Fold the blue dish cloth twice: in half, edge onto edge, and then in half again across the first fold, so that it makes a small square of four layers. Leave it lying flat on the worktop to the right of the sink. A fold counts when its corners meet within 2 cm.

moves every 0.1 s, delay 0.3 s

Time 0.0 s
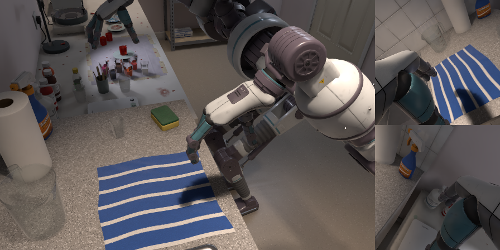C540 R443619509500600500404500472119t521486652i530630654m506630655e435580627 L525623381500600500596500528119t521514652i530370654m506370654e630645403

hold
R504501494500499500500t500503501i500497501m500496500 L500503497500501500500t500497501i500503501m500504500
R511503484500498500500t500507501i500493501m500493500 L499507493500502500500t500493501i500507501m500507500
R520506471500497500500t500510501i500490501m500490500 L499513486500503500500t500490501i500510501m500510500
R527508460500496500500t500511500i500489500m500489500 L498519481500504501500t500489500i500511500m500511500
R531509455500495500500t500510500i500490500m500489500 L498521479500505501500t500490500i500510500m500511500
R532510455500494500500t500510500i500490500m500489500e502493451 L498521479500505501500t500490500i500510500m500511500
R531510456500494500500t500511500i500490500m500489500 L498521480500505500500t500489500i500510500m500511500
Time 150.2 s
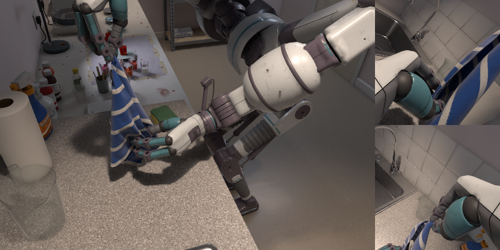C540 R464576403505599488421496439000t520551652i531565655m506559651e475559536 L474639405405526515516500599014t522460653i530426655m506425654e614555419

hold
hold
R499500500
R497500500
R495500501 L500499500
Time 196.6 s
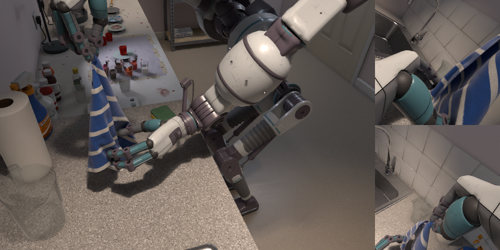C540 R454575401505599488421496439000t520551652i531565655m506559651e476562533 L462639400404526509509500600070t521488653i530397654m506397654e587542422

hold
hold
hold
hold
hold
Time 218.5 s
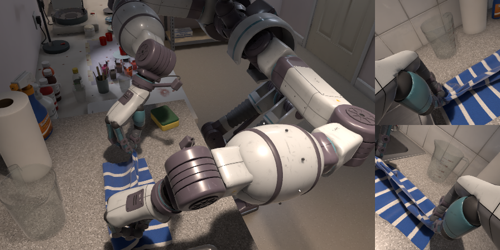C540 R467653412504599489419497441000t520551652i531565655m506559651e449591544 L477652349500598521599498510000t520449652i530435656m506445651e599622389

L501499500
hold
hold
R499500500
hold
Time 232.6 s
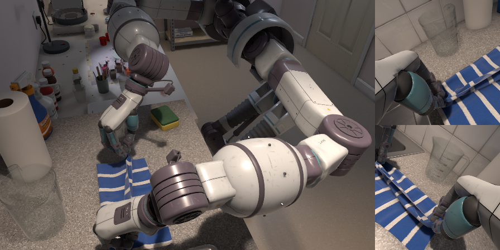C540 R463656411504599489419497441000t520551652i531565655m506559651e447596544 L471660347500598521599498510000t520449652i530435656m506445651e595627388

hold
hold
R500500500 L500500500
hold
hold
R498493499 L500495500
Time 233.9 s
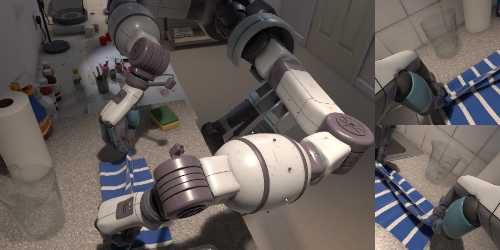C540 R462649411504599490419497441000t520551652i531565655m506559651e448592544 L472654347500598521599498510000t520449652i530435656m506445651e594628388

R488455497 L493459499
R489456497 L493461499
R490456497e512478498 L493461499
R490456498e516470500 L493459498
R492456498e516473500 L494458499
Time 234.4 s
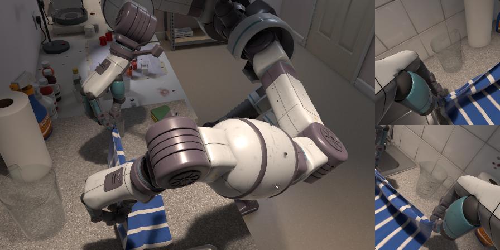C540 R455626409504599490419497441000t520551652i531565655m506559651e452584544 L469633346499598521599499511000t520449652i530435656m506445651e579634387

R493458499e514481497 L495458500500500500500
R495465499e511488496 L497465500
R496474499e509490497 L497475499
R501488499 L502489500
R509502501 L509502502
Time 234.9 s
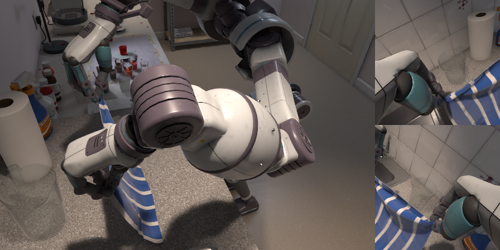C540 R451603408504599490419497441000t520551652i531565655m506559651e459572543 L466611346499598521599499511000t520449652i530435656m506445651e560629387

R518513504 L518512504
R525518506 L525517506
R529520508 L530519508
R532520509 L533520508
R533521509 L533520509e571486503
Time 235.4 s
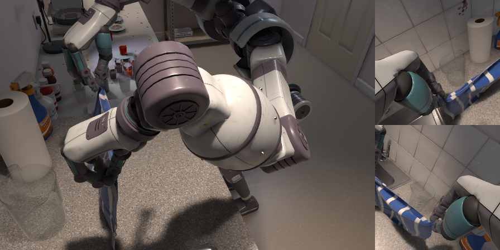C540 R453599408504599490419497441000t520551652i531565655m506559651e461569543 L468607347499598520599498511000t520449652i530435656m506445651e561628387

R532523508 L532520509e576470508
R531524508 L532521509e574461513
R530524509 L531523509e567456518
R528526508 L529526507501500501500
R526529507 L526529506
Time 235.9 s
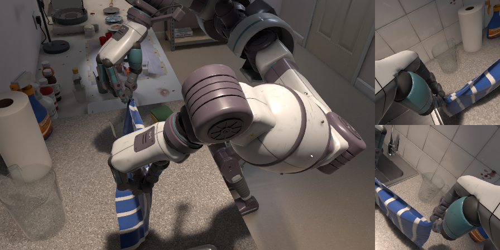C540 R469610413503599489419496441000t520551652i531565655m506559651e458569546 L484618351500598520599498511000t520449652i530435656m506445651e593624388

R523532505 L524532505
R520533504 L521534504
R519534505e495516493 L520535504
R519534505e494519493 L520535505500500500500
R517530504e497514493 L517529504
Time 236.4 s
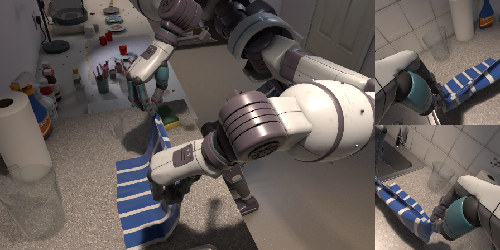C540 R484624417503599489419497441000t520551652i531565655m506559651e458571546 L499632355500598521599498510000t520449652i530435656m506445651e620606398

R513522503 L513522503
R507512502 L507513502
R503505501 L503506501
hold
hold
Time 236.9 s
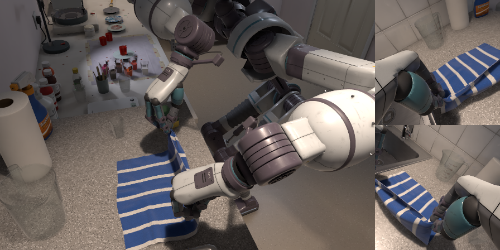C540 R493640419504599489419497441000t520551652i531565655m506559651e456578543 L508648358500598521599498510000t520449652i530435656m506445651e631601404

hold
R500500500
hold
R498500500 L499500500
R492501499 L494500499
R485503498 L488500498
R478507497 L480503497
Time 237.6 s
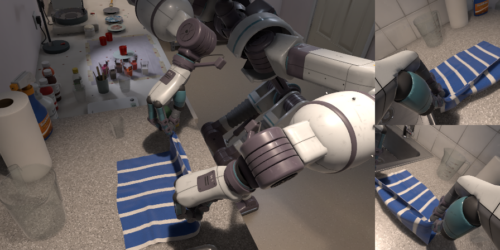C540 R493641420504599490419497441000t520551652i531565655m506559651e456578542 L509650358500598521599498510000t520449652i530435656m506445651e632601404

R474512496 L476507496
R474517495 L478511497
R476521495 L482512497
R479522496e490522501 L483515497
R481523497e487533500 L482518497
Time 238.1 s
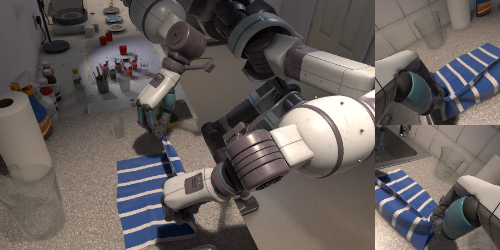C540 R485644418504599490419497441000t520551652i531565655m506559651e453581544 L502651357500598521599498510000t520449652i530435656m506445651e626604401

R482523497e489531499 L484517497
R484520496e494517500 L488514497
R489515497e497509500 L494508498
R493510499 L498504499
L499502500
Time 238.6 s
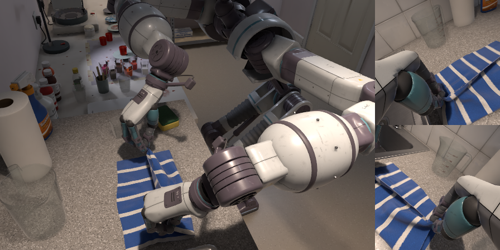C540 R474655416504599490419498441000t520551652i531565655m506559651e448593544 L492659355500598521599498510000t520449652i530435656m506445651e618609396

R498501500
hold
hold
hold
hold
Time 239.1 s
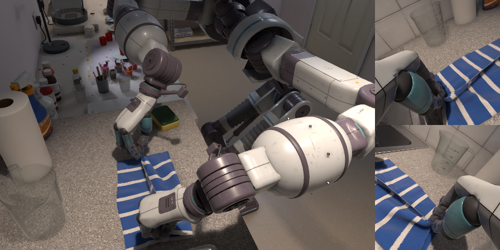C540 R470660415504599490419497441000t520551652i531565655m506559651e447596544 L490662355500598521599498510000t520449652i530435656m506445651e616610396

hold
R501501499
hold
hold
hold
hold
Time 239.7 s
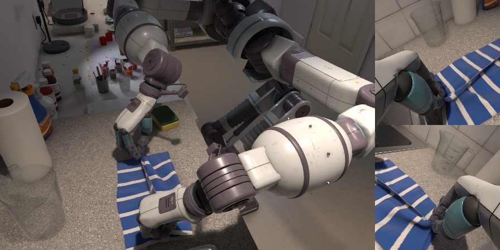C540 R471660415504599490419497441000t520551652i531565655m506559651e447596544 L490662355500598521599498510000t520449652i530435656m506445651e617610396

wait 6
R499498500 L497497499
R497496500 L494495497
R494495499 L491495496
R492496498 L490496496
R491499498 L489500497
R491504498 L489505497
R491509498e497510500 L490508497
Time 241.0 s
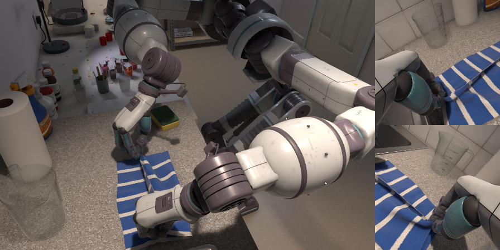C540 R470659415504599490419497441000t520551652i531565655m506559651e447596545 L488660354500598521599498510000t520449652i530435656m506445651e614612395

R493511498e495517501 L492509497
R495510499e495520499 L495508498
R497507499e497516499 L497506499
R498503500e498509500
hold
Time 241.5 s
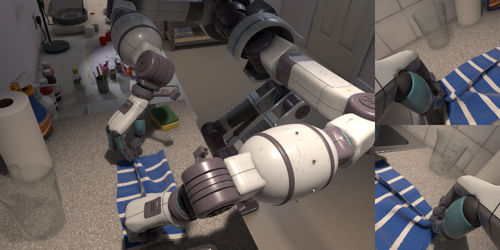C540 R465661414504599490419497441000t520551652i531565655m506559651e446600545 L483662352500598521599498510000t520449652i530435656m506445651e609615392

L500500501
hold
hold
hold
L500500500
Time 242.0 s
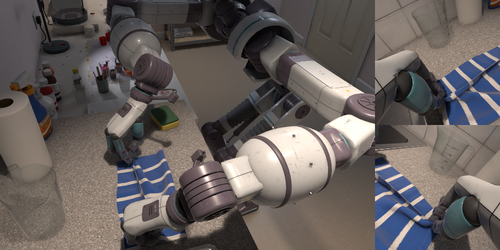C540 R464663413504599490419497441000t520551652i531565655m506559651e445604545 L482664352500598521599498510000t520449652i530435656m506445651e609615392

R500500500t505524490i498482492m500500499 Lt504477490i498520491m501500499
R499501499t503501498i499504499m500509501 L499501500t502500499i499497500m499484504
R498502499t501479501i499522499m499533505 L498502500t501520501i499478500m499469506
R498502499t501470502i499527499m499530504 L497502499t501527502i498472499m499464504
R497501499t501469501i498525499m500520501 L497501499t501530501i499473498m501476500
R497500499t500484500i499512500m500510499 L496500500t500516500i499486499m501487499
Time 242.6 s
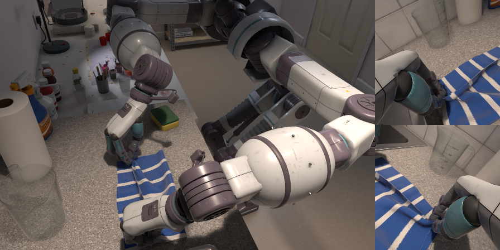C540 R464663413504599490419497441000t520552651i532568655m506563651e445604545 L482664352500598521599498510000t520449652i532433656m506439652e609616392

R496500499t500495499 L495499500t500506499i500496499
R495500499 L494500499m500498500
R495500498t500501500 L494500499i500501500
R495500498 L494500500
R496499498 L494500500
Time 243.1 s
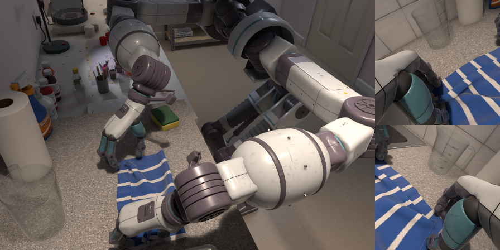C540 R462664413504599490419497441053t522521653i530595655m506594654e445605545 L480664352500598521599498510052t522479653i530405654m506406655e607617392

R495499499 L494499500
R496498499 L495499499
R496499499 L495499499
R497499499 L496499500
R498499499 L497499500
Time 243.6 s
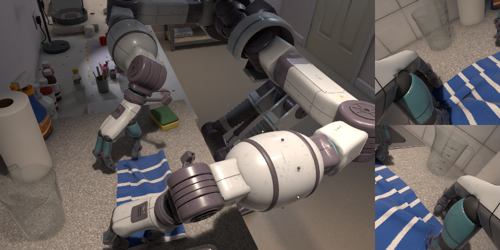C540 R460663412504599490419497441053t522522653i530595655m506594655e445605544 L477664351500598521599498510052t522479653i530406654m506406655e604619391

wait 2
R500500500
hold
L500500500500500501500
L502500500499499504500
L504501501497499508500
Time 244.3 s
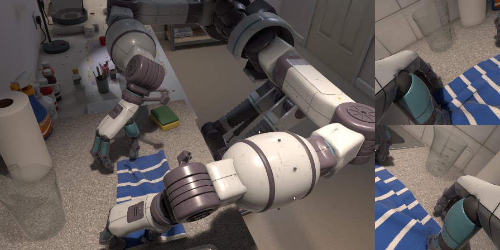C540 R459663411504599490419497441053t522522653i530595655m506594655e445605544 L475663351500598521599498510052t522479653i530406654m506406655e602620390

L504501501496500510500
L501500500497500510500
L496501498498500507500
L491502496
L489502495
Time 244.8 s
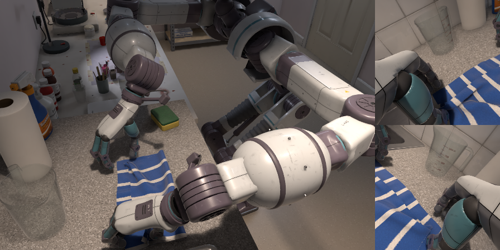C540 R459663411504599490419497441053t522522653i530595655m506594655e445605545 L476664351489598517599509510052t522479653i530406654m506406655e608616392

L488501495
L488500495
L488500494
L488501494
L488501494
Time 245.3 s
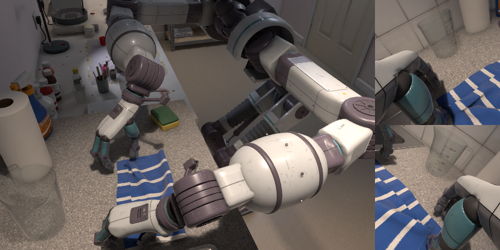C540 R459663411504599490419497441053t522522653i530595655m506594655e445605544 L471664349485598516599514510052t522479653i530406654m506406655e607617391

L488500495
L489500496
L490499497
L491496497
L493492497
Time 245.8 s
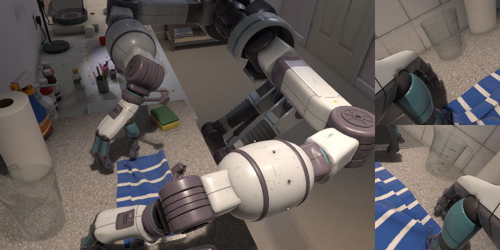C540 R459663411504599490419497441053t522522653i530595655m506594655e445605544 L465664346485598516598514510052t522479653i530406654m506406655e600623389

L495488498
L497482499500500500500
L499479500
L501486500
L501495500
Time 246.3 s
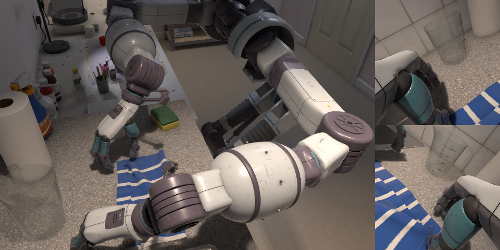C540 R459663411504599490419497441053t522522653i530595655m506594655e445605544 L461661345485598516598514510052t522479653i530406654m506406655e594626388

hold
hold
R500500497502501501500 L510500503499500498500
R500499494503503501500 L521500507498501496500
R502498491504505502500 L531500509497502495500
R501497490504505502500 L533501510497502494500e527485506
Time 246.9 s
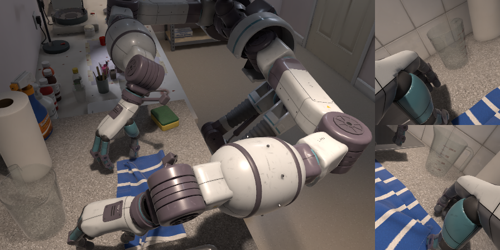C540 R459663411504599490419497441053t522522653i530595655m506594655e445605544 L461656345485598516599514510052t522479653i530406654m506406655e593626388

R501498491504504502500 L529501509497501494500
R500499494503503502500 L520501507498501496500
R500499497502502501500 L510501504
L504501501
hold
